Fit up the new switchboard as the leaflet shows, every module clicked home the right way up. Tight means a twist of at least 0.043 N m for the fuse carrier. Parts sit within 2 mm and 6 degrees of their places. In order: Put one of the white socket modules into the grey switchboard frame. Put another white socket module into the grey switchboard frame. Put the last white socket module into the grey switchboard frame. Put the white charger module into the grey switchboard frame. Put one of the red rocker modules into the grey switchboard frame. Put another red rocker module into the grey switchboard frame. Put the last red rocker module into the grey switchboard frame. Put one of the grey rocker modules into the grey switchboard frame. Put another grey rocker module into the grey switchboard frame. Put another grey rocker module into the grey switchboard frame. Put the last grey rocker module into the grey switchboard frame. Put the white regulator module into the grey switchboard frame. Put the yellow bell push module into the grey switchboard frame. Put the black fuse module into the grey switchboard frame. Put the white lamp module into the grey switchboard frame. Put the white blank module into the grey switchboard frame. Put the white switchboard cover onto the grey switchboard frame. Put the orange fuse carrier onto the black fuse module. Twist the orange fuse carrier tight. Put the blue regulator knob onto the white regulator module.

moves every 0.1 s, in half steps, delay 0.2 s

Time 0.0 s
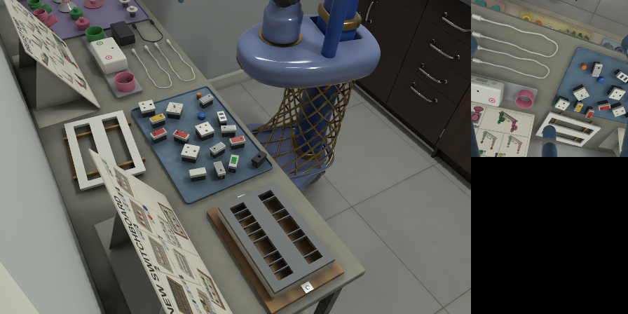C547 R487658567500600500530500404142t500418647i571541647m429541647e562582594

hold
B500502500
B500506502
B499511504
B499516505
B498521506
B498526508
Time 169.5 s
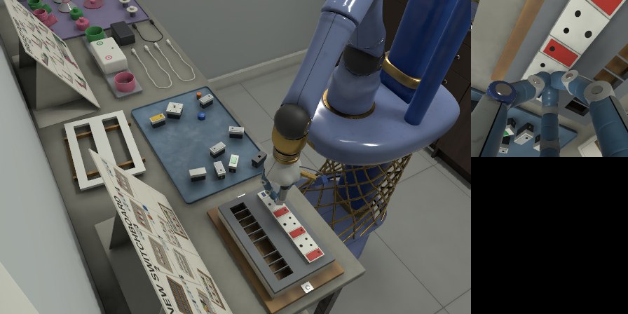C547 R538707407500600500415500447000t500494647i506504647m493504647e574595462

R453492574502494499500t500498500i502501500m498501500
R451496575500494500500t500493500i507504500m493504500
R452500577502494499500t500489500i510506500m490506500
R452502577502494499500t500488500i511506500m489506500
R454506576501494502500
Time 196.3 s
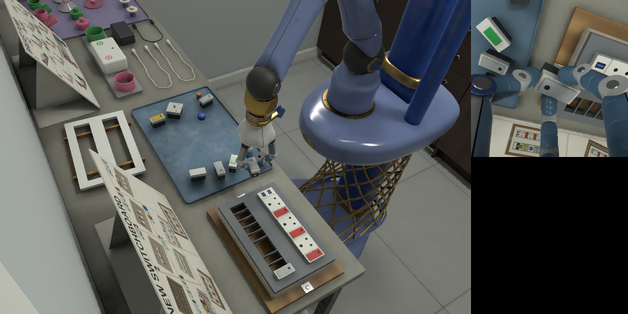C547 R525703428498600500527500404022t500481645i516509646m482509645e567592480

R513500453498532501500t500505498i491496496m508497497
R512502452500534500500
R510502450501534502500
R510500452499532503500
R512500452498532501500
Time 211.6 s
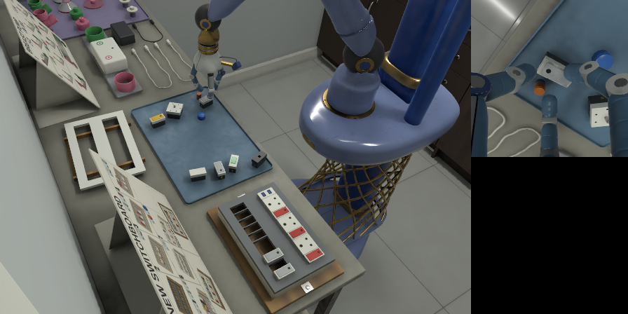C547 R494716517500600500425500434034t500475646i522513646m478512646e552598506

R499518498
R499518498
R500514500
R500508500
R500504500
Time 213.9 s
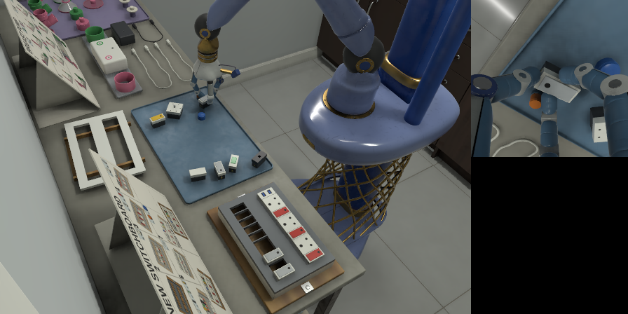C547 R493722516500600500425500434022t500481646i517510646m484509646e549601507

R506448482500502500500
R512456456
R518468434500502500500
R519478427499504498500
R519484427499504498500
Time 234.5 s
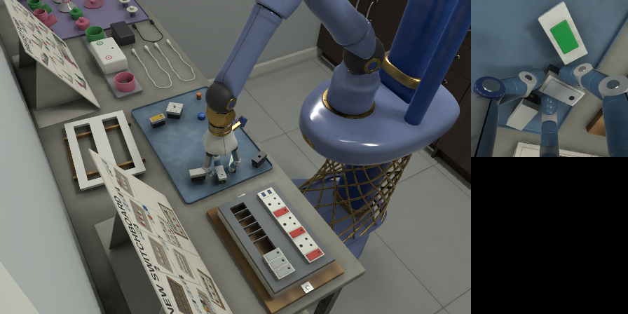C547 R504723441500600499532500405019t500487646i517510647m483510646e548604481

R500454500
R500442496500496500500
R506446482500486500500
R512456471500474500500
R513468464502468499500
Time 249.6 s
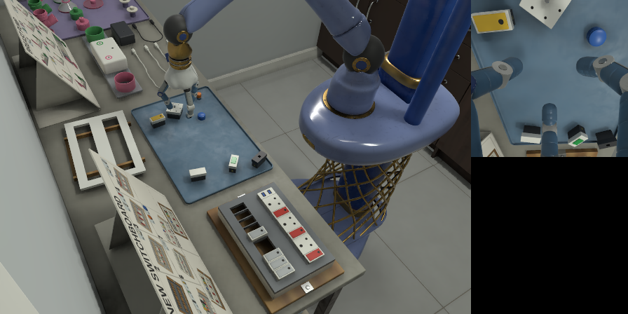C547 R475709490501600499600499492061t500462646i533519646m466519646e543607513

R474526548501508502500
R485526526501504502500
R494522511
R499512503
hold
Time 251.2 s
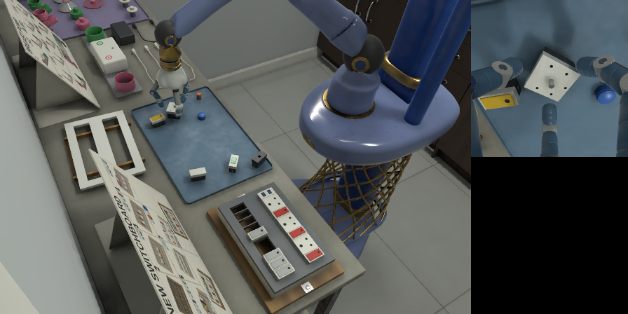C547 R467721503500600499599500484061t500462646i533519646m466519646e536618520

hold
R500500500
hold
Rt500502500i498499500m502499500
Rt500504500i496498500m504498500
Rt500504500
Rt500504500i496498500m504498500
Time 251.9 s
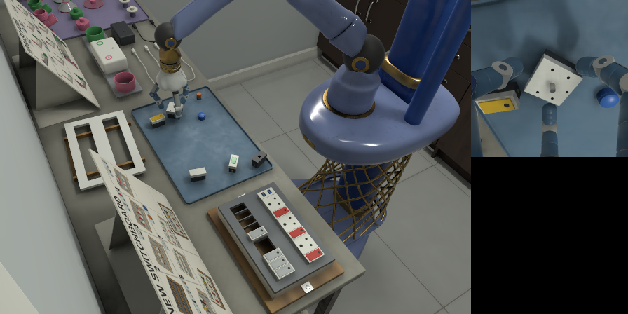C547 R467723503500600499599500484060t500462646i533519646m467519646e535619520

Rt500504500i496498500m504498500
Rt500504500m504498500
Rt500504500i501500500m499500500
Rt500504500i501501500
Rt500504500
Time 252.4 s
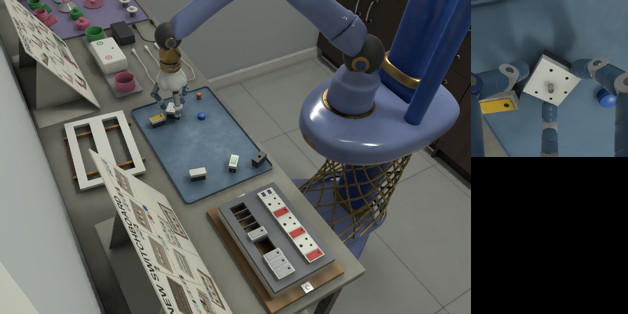C547 R467723503500600499599500484049t500470646i529516647m471517647e535619520

Rt500504500
Rt500504500
Rt500504500
Rt500504500
Rt500504500
Rt500504500
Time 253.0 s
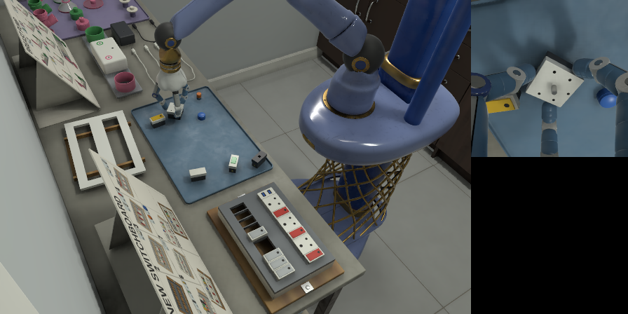C547 R467723503500600499599500484046t500476646i530517647m470517646e535619520

Rt500504500
Rt500504500
Rt500505500
Rt500505500
Rt500505500
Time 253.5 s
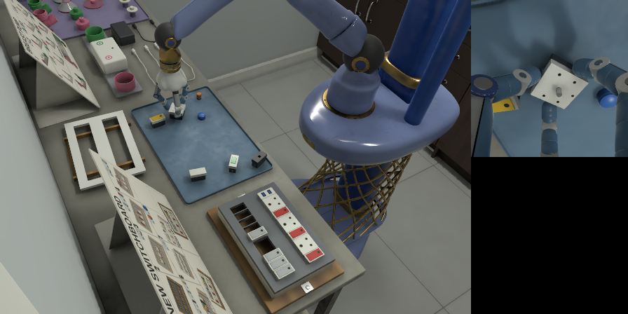C547 R467723503500600499599500484043t500482646i530517647m470517646e535619520

Rt500505500
Rt500505500
Rt500505500
Rt500505500
Rt500505500
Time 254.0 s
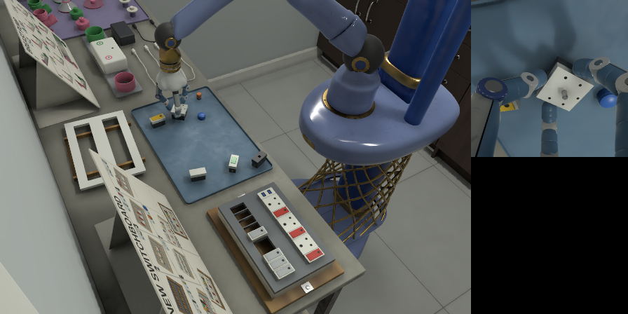C547 R467723503500600499599500484038t500489647i530517647m470517646e535619520

Rt500502500i499499500m501500500
Rt500504498i494497499m506497499
Rt500506496i489494497m511494497
Rt500507496i489494497m511494497
hold
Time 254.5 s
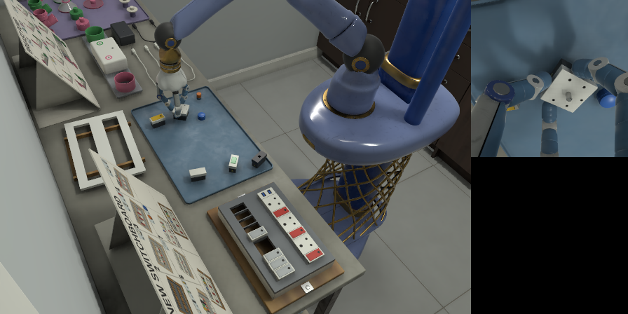C547 R467723503500600499599500484032t500494646i529517646m471517646e535619520

hold
R500496500
R500492500
R500486500
R500484500
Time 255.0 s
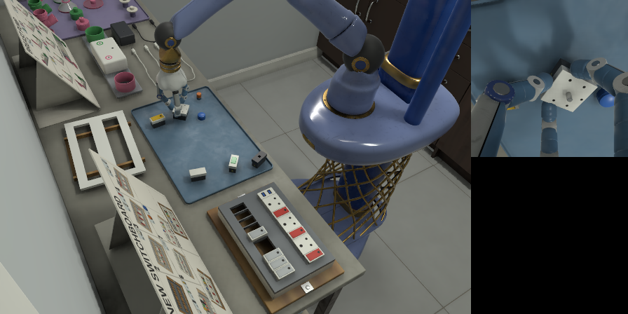C547 R467722503500600500599500484030t500495645i528516646m472516646e535619520

R500490500
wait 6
Rt500504498i490495497
hold
hold
hold
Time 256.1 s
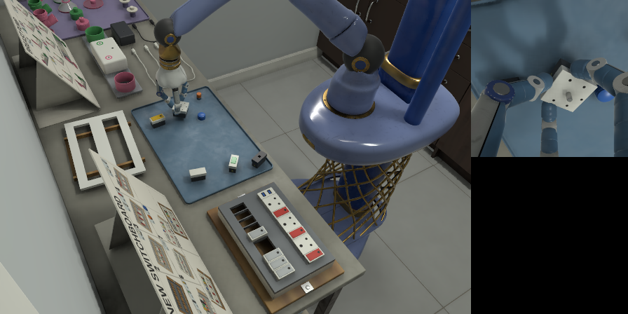C547 R467720503500600499599500484030t500495646i528516646m472516646e536617519

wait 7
R502486499
R502472499
R505460496502502499500
R510454487502508499500
R519460468500518500500
R526470452500528500500
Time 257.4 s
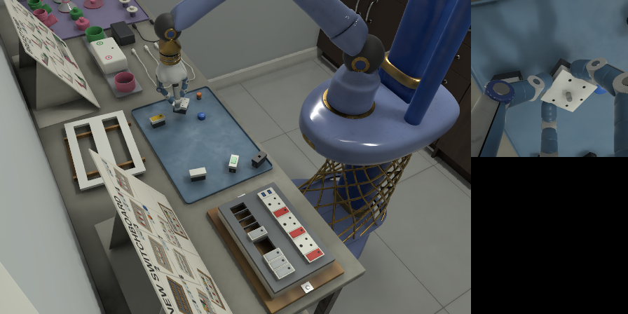C547 R468714503500600500599500483030t500495646i528516646m472516646e538615519

R530478446499532498500
R531480446499532498500
R532484443499534498500
R532488441499534498500
R534490440499534498500
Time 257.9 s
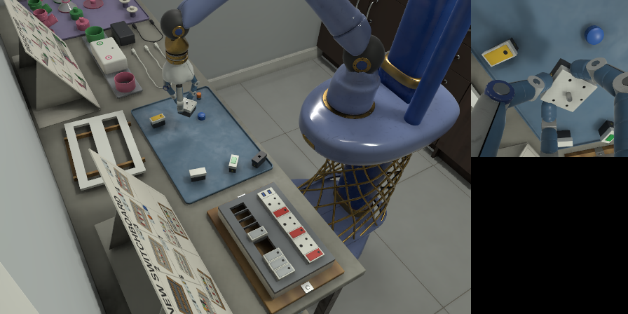C547 R475706490500600500591500459030t500495646i528516646m472516646e544606511

R534490442500534500500
R534492442500532500500t500503499m511496497
R532494443497532499500
R532494443497534499500
R532496443499534498500
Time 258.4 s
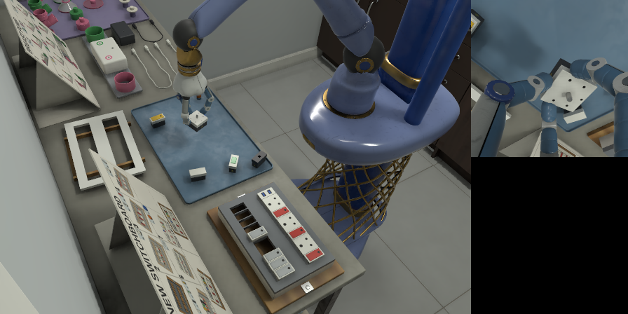C547 R484704474500600500573500432030t500495646i528516646m472515646e549601502

R532498443499532498500
R532498443500532500500
R534498442500534500500
R534498440497534499500
R532500443497532499500
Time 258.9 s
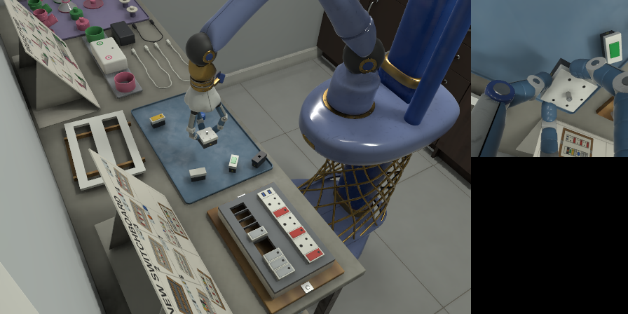C547 R493703458500600499547499412030t500494646i528515646m472515646e553598493

R533498445498532501500
R534498442498534501500
R532498443499534498500
R532498443499532498500
R532498443498532501500
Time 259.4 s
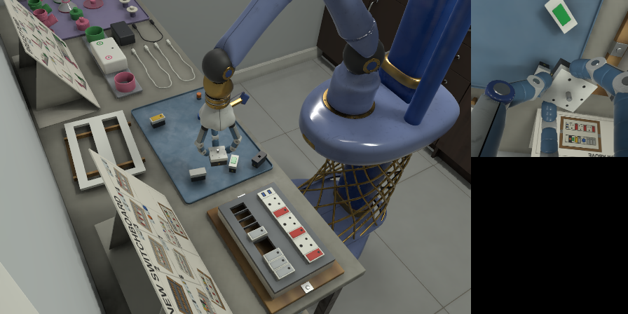C547 R502703441499600498516498401030t500494646i528515646m472515646e557596485

R532500443498534501500t500504498i489497497m509495497
R532502443497534499500
R532500443498534501500
R534500442500534500500
R534500440500532500500
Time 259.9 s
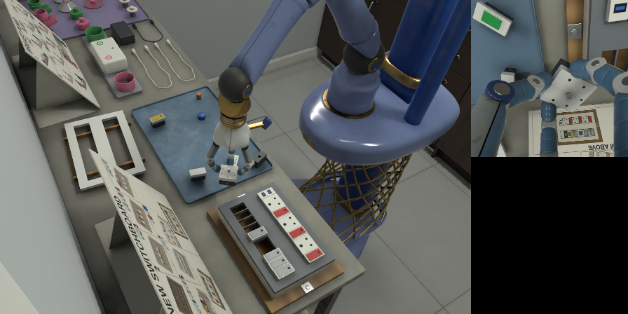C547 R511703425499600498484497401030t500494646i528515646m472515646e560597476

R532502441498532501500
R532504443498532501500i490495497m511497497
R532502443498534501500
R534504442498534501500
R534504442498534501500
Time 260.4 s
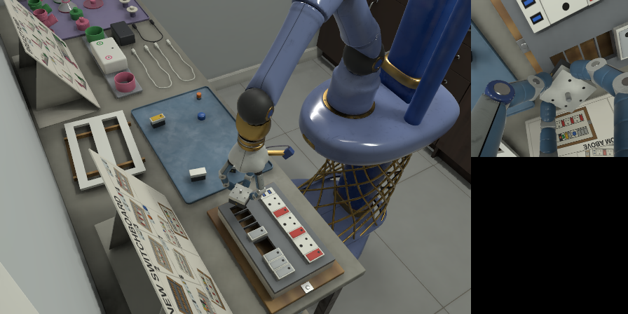C547 R520703408497600498453497412030t500494646i528516646m472514646e563599466

R534504442498534501500
R535506444498532501500
R533506445498532501500
R530506448498532501500
R526508454498528501500
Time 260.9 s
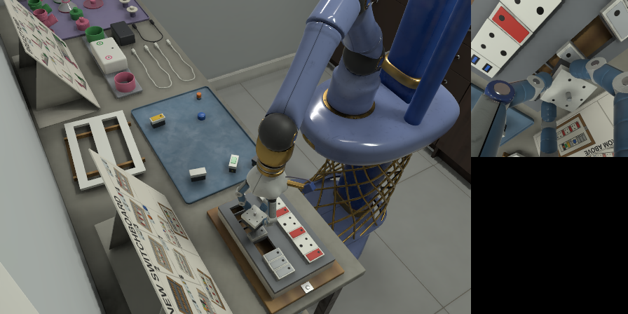C547 R530705392496600498427496432030t500495646i528515646m472515646e567603455

R521510463498520501500
R511512480498512501500
R504512494
R502508499
hold
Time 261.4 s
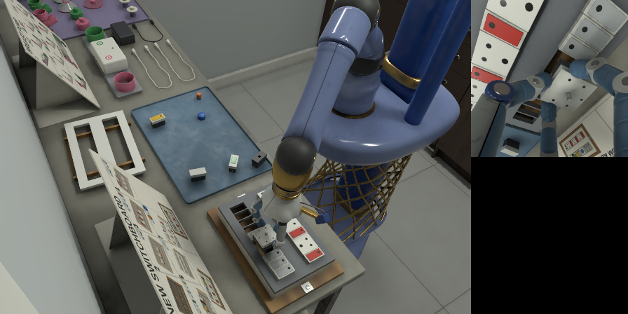C547 R536708381495600499413495450030t500495646i528515646m472515646e570607447

hold
hold
hold
R503500501501502497500
R503504501
R500506500
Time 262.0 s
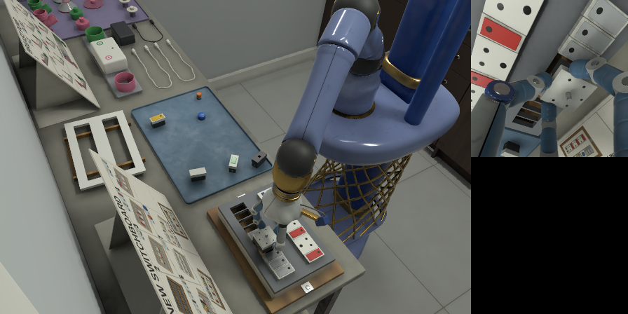C547 R536709381496600498413495451030t500495646i528515646m472515646e570608447

R500508500
R500508500
R500506500
R500506500
R500506500
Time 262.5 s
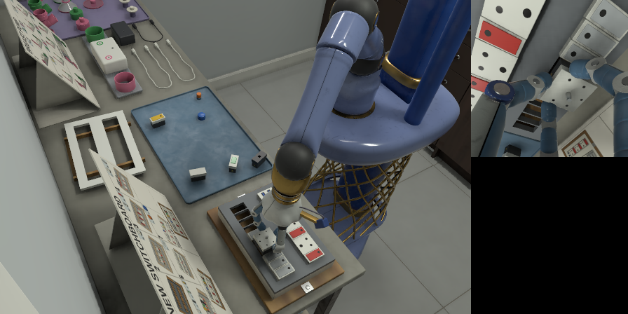C547 R536711381496600499413496451030t500495646i528515646m472515646e570609446

R500506500
R501506502
R501506502
hold
hold
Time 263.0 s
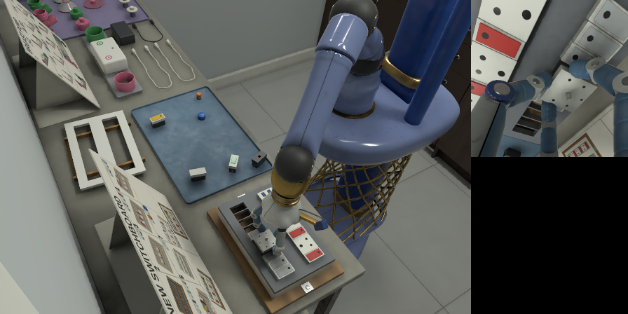C547 R536713381496600499413496451030t500495646i528515646m472515646e569609445

R500500500
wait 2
Rt500502499i494498498m505498498
Rt500499500i499500500m501500500
Ri501500500m499501500
Rt500498500i501501500m499501500
Rt500499500
Rt500499500i501501500
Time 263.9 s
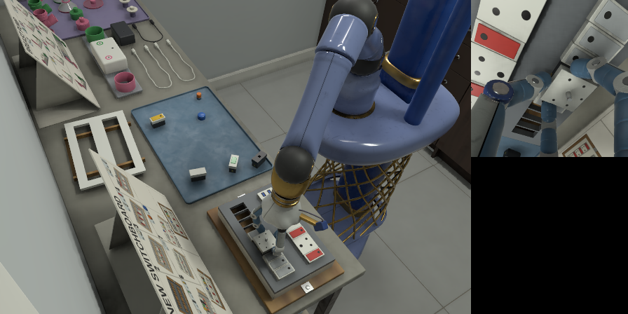C547 R536713381496600499413496451033t500493646i529515647m471516646e569610445

R500498500t500491500i505503500m495503500
Rt500479500i510507500m490506500
Rt500473500i512507500m488508500
Rt500479500i507505500m492505500
Ri502502500m497502500
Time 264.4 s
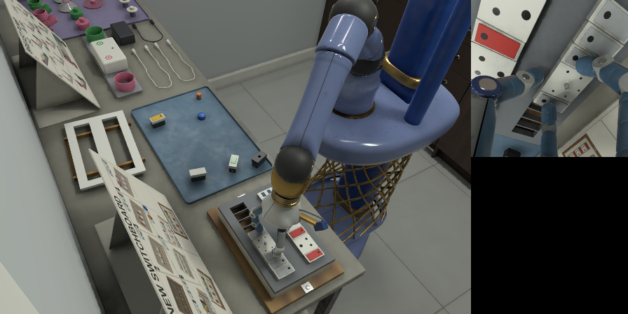C547 R536713381496600499413496451052t500479646i535520647m465520646e569610445

Ri498500500m501499500
Ri497499500m503498500
Ri496498500m504498500
Ri496497500m504498500
Ri496497500m504498500
Ri496497500m505498500
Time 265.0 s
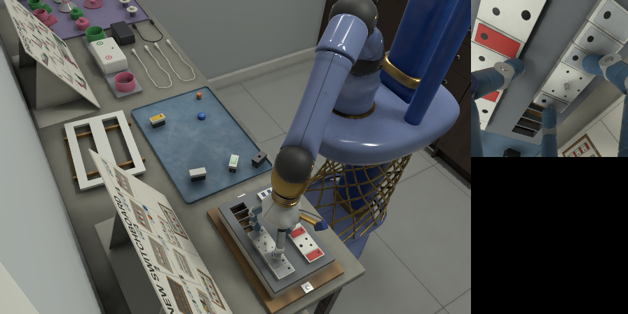C547 R536713381496600499413496451067t500463646i538522647m462522646e569610445

Ri496498500m505498500
hold
hold
R500498500
R500494500
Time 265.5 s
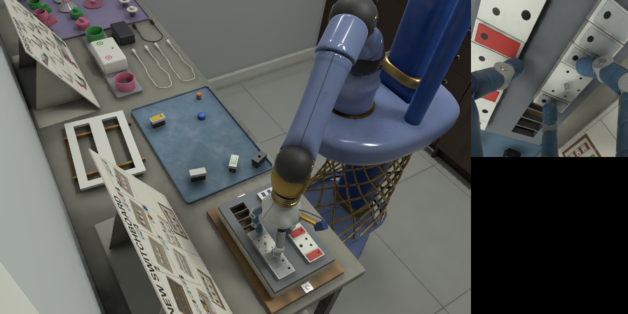C547 R536713381496600499413496451058t500463646i532519647m468519646e569610445

hold
hold
hold
R496498500t500501500i499499500m501499500
R492498497501500497500t500503500i495497499m504497499
R489500494502500495500t500502500i498499500m501499500
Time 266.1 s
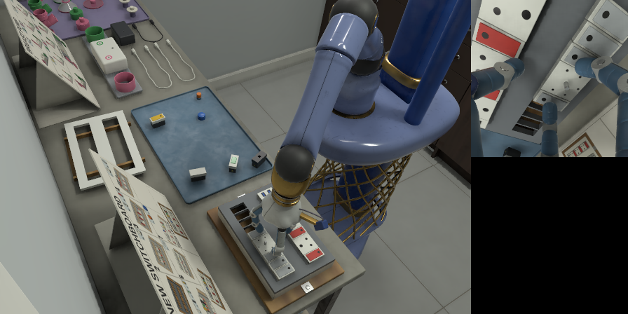C547 R536712381496600499413496451058t500463646i532519647m468519646e569609445

R486502493501500493500t500506500i494497500m505497500
R484500494t500511500i491495500m509495500
R485498495t500503499i496498499m503498499
R491500495t500501500i499499500m500499500
R493500494t500503500i497498500m503498500
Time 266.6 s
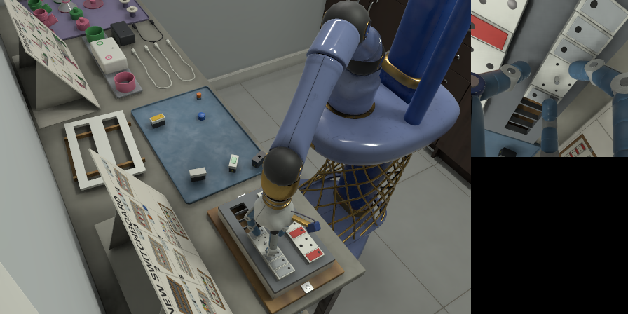C547 R533712379500600500413500451041t500472646i524514647m475515646e566613444

R494500496t500510501i492495501m508495501
Rt500511500i490494500m510495500
Rt500501500i498499500m502499500
Rt500505498i493496497m507496497
Rt500503500i497498500m504498500
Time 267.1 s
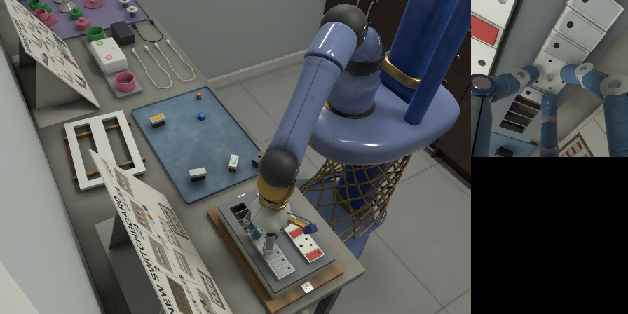C547 R531712378500600500413500451024t500481647i517510647m482510647e565614443

Rt500503499i497498499m503498499
Rt500504499i495497498m505497498
Rt500499501i501500501m499501501
Rt500502500i497499500m502499500
Rt500499501i502501502m498501502
Rt500501500i498499500m501499500
Rt500504498i495497497m505497497
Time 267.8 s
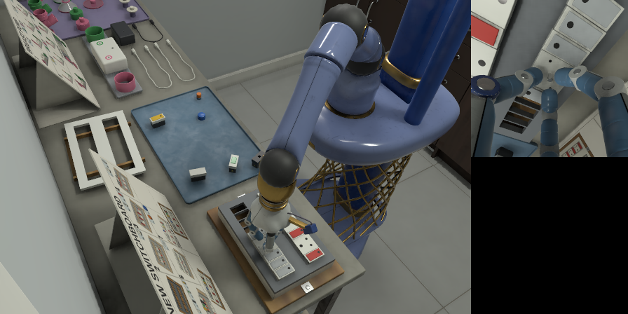C547 R531712378500600500413500451014t500484646i512507646m486508646e565614443

Rt500500501i501501500m500500501
Rt500499501m499501501
hold
hold
hold
R500502500
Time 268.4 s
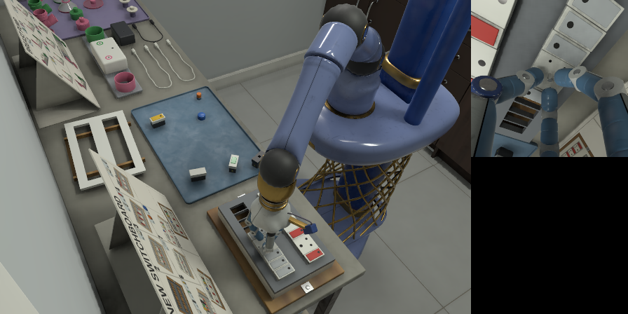C547 R531712378500600500413500451015t500484647i513508646m487508646e565614443

R500504500
R500506500
R500506500
R500504500
R500504500
R500506500
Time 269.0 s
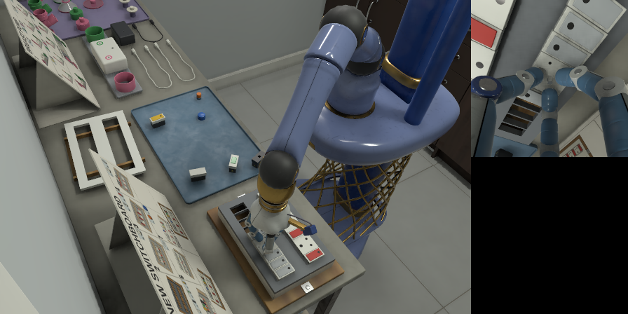C547 R531713378500600500413500451015t500484647i513508646m486508646e565615443

R500508500
R499512498
R497514499
R499500498
Ri501500501
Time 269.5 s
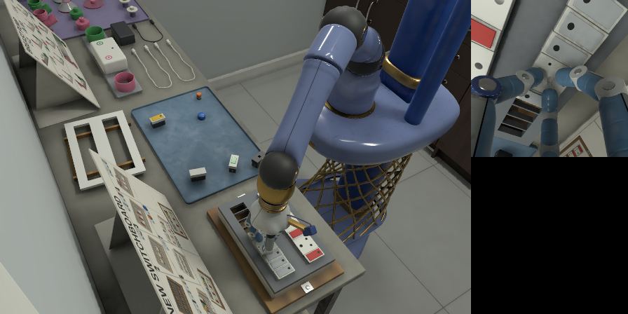C547 R531714378500600500413500451015t500484646i513508646m486508646e565615443

R500502500
hold
hold
hold
R500486500
R497470503t500497500i503501500m497501500
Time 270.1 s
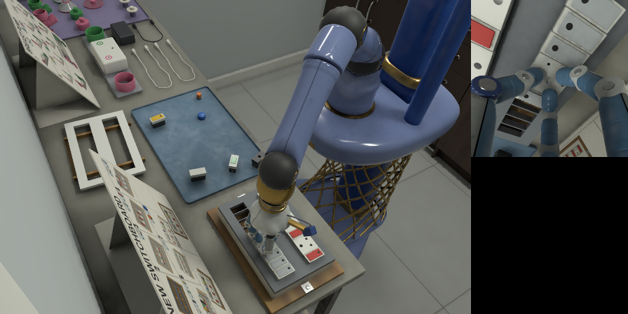C547 R531714378500600500413500451016t500484647i514508647m486508646e565615443

R486462523t500495500i504502500m496502500
R472466547t500498500i502501500m498501500
R460474565t500494500i506504500m494503500
R453482574502498499500t500498500i502502500m497501500
R450486577t500494500i505503500m495503500
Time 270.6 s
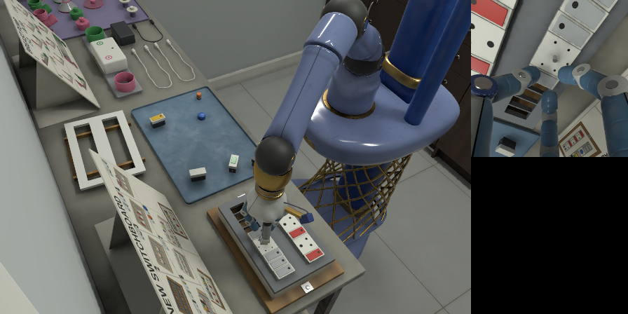C547 R528707383500600499413500451022t500480647i517509647m484510646e565610448

R450488577
R450490577t500497500
R448492578
R448494578501498502500
R450496577
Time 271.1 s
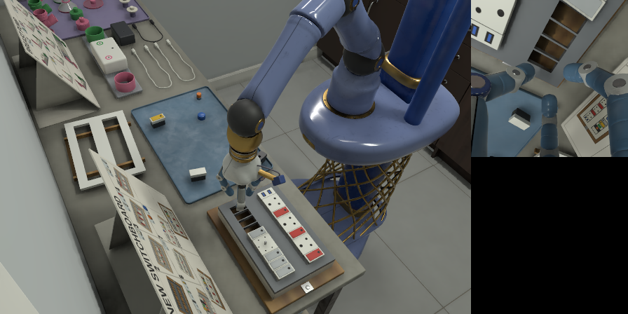C547 R514703404500600500413500450034t500474647i522512647m478512646e561603460

R450496577
R448498578
R447500576
R447502576502498499500
R449504576
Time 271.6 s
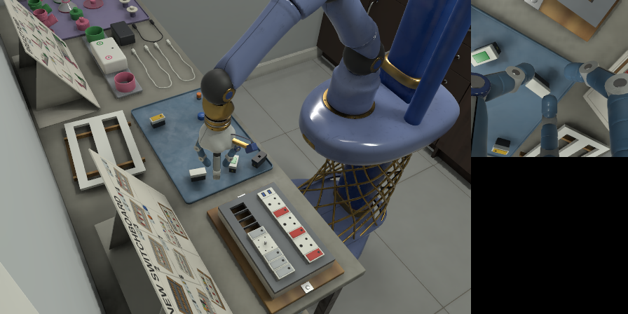C547 R500702426500600500414500450035t500474647i522513647m478513646e557601470

R449504576
R449504576
R450504577
R452504577501498502500
R452506577
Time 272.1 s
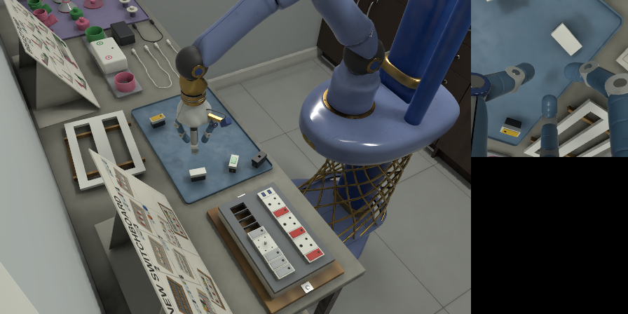C547 R486703447500600500414500449035t500474647i522513647m478513646e551602478

R452508577
R452512577
R450514577
R447514576
R447518576500498500500
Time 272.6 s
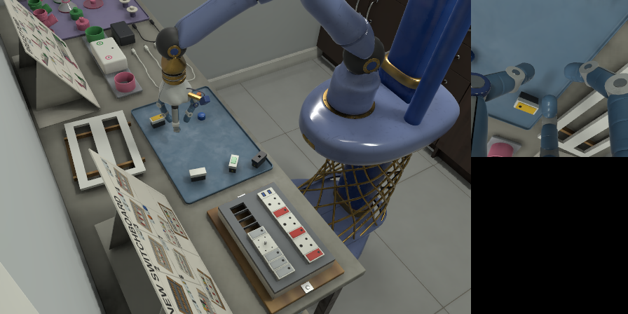C547 R472705469500600500415500448035t500474647i522513647m478513646e543607487

R450524573
R460528560
R472530542
R485528521
R495524509
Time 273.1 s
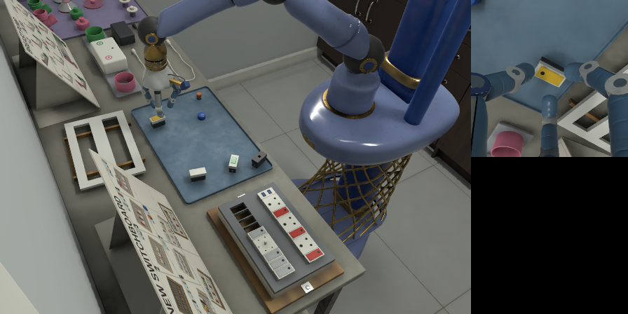C547 R459711489501600500415501447035t500474647i522513647m478513646e534617495

R501512502501500502500
hold
hold
R499504498
R500510496498500501500
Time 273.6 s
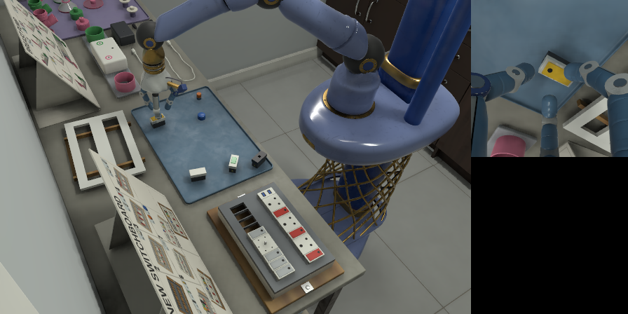C547 R457716492500600500415500447035t500474647i522513647m478513646e531620497

R500516494
R500518496
R499520498
R500518500
R500514500
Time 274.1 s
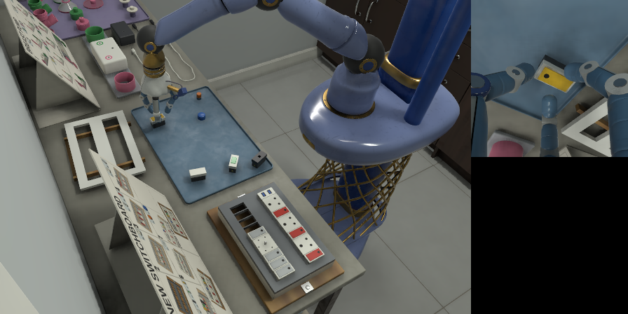C547 R457719491500600500415500447035t500474647i522513647m478513646e531621497

R502510499
hold
hold
hold
Rt500505500i495497500m504498500
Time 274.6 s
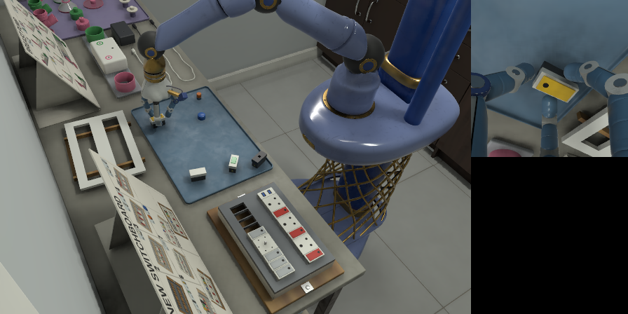C547 R457723491500600500415500447035t500474647i522513647m478513646e530623496

hold
Rt500505500i495497500m504498500
Rt500505500i495497500m504498500
Rt500505500i495497500m504497500
Rt500503499i496498498m503498499
Rt500505497i492495495m507496496
Rt500507496i489494494m510494495
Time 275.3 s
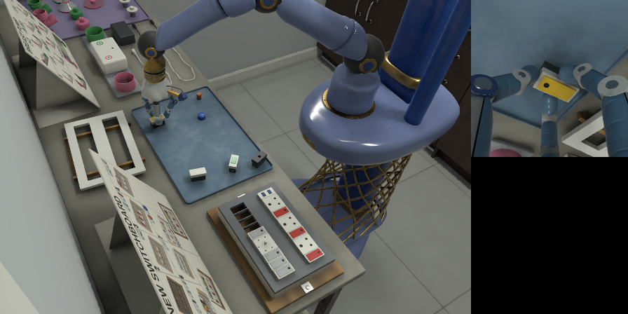C547 R457723491500600500415499447024t500480647i517510648m482511647e530623496

Ri490495495m510495495
hold
hold
R500486500
R502470499
